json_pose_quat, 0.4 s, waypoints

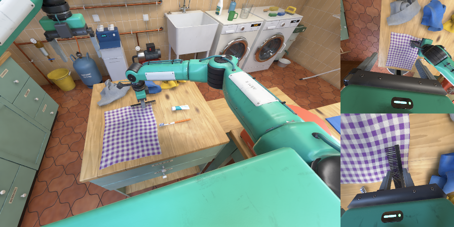R 670 -13 867, 0 0 -100, 100 2 0, 33. L 674 163 1181, 0 0 -100, 0 -100 0, 110. Base. Camera 130 -21 1429, 59 -17 -78, -28 -96 0
{"right": {"position": [0.670, -0.013, 0.867], "rotation": [0.001, 0.700, 0.715, -0.001], "gripper": 0.033}, "left": {"position": [0.674, 0.163, 1.181], "rotation": [0.000, -1.000, 0.000, 0.002], "gripper": 0.110}, "base": [0.000, 0.000, 0.000]}

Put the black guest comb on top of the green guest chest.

{"right": {"position": [0.626, 0.052, 0.867], "rotation": [0.001, 0.696, 0.718, -0.001], "gripper": 0.028}, "left": {"rotation": [0.001, -1.000, 0.000, 0.001]}, "base": [0.001, -0.001, 0.000]}
